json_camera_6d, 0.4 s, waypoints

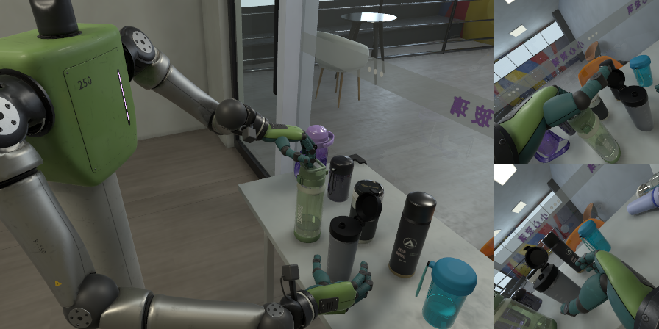R 205 219 781, 29 -36 89, 96 13 -26, 84, tips 15 -3 124, 21 96 126, 4 96 125, -12 97 122, -28 97 106. L 137 3 894, 40 81 43, -91 42 5, 0, tips 111 -52 56, 21 -67 125, 4 -67 125, -13 -69 121, -27 -70 109. Camera 716, -2 -85 -52
{"right": {"position": [0.205, 0.219, 0.781], "rotation": [0.027, -0.925, -0.379, 0.956, 0.134, -0.261], "gripper": 0.084, "thumb": [0.015, -0.003, 0.124], "index": [0.021, 0.096, 0.126], "middle": [0.004, 0.096, 0.125], "ring": [-0.012, 0.097, 0.122], "little": [-0.028, 0.097, 0.106]}, "left": {"position": [0.137, 0.003, 0.894], "rotation": [0.142, 0.411, -0.901, -0.905, 0.422, 0.050], "gripper": 0.000, "thumb": [0.111, -0.052, 0.056], "index": [0.021, -0.067, 0.125], "middle": [0.004, -0.067, 0.125], "ring": [-0.013, -0.069, 0.121], "little": [-0.027, -0.070, 0.109]}}

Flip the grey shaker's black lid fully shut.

{"right": {"position": [0.209, 0.225, 0.784], "rotation": [0.030, -0.927, -0.373, 0.955, 0.137, -0.263], "gripper": 0.084, "thumb": [0.015, -0.002, 0.124], "index": [0.021, 0.096, 0.126], "middle": [0.004, 0.096, 0.125], "ring": [-0.012, 0.097, 0.122], "little": [-0.028, 0.097, 0.106]}, "left": {"position": [0.138, 0.009, 0.897], "rotation": [0.142, 0.410, -0.901, -0.910, 0.413, 0.044], "gripper": 0.000, "thumb": [0.111, -0.052, 0.056], "index": [0.021, -0.067, 0.125], "middle": [0.003, -0.067, 0.126], "ring": [-0.013, -0.063, 0.122], "little": [-0.025, -0.070, 0.108]}}
